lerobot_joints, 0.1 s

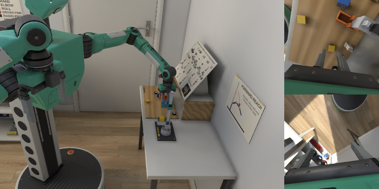R joints 136 68 -96 115 -57 115 -126, 399 -359 525, 1 -1 -100, 0 100 -1, 110. L joints 86 74 -110 95 87 -65 -29, 520 525 66, 0 0 -100, 77 64 0, 33. Torso joints 587. Base. Camera 822 -742 903, -30 79 -53, 92 39 6
{"right_j1.pos": 136.3, "right_j2.pos": 68.4, "right_j3.pos": -95.5, "right_j4.pos": 115.5, "right_j5.pos": -57.4, "right_j6.pos": 115.3, "right_j7.pos": -126.5, "right_grip.pos": 100, "left_j1.pos": 85.6, "left_j2.pos": 74.0, "left_j3.pos": -110.4, "left_j4.pos": 94.5, "left_j5.pos": 86.6, "left_j6.pos": -65.5, "left_j7.pos": -29.0, "left_grip.pos": 30, "t1.pos": 586.6, "forward.pos": 0.0, "left.pos": 0.0, "turn_left.pos": 0.0}

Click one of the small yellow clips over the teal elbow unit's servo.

{"right_j1.pos": 136.3, "right_j2.pos": 68.4, "right_j3.pos": -95.6, "right_j4.pos": 115.5, "right_j5.pos": -57.4, "right_j6.pos": 115.3, "right_j7.pos": -126.5, "right_grip.pos": 100, "left_j1.pos": 83.2, "left_j2.pos": 73.0, "left_j3.pos": -110.7, "left_j4.pos": 93.2, "left_j5.pos": 86.1, "left_j6.pos": -62.9, "left_j7.pos": -28.9, "left_grip.pos": 30, "t1.pos": 586.5, "forward.pos": 0.0, "left.pos": 0.0, "turn_left.pos": 0.0}
